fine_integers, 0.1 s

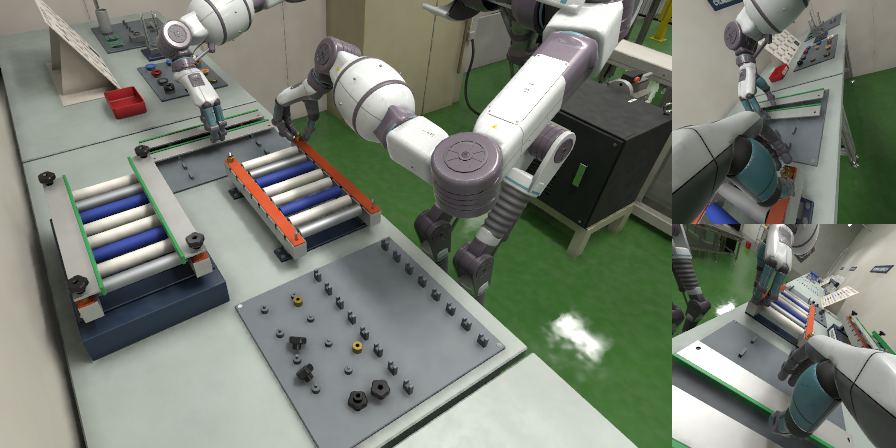R 706 -408 53, 0 2 -100, -1 100 2, 53, tips 21 22 153, 34 94 155, 9 95 155. L 534 -212 88, 0 0 -100, -65 76 0, 21, tips 21 -36 153, 33 -78 154, 8 -78 154. Base. Camera 1034 774 723, -40 -64 -66, -85 53 0
70638,-40809,5315,117,-31411,-355,5254,2134,2156,15345,3400,9405,15501,923,9494,15458,53390,-21215,8750,-10802,29469,-14,2116,2070,-3627,15316,3337,-7787,15425,849,-7778,15419,0,0,0

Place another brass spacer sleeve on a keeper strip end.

70643,-40823,5291,137,-31411,-355,5306,2152,2148,15338,3398,9412,15499,900,9452,15454,53397,-21226,8769,-10801,29469,-14,2087,2104,-3745,15305,3339,-7844,15436,849,-7880,15455,-14,-2,-1
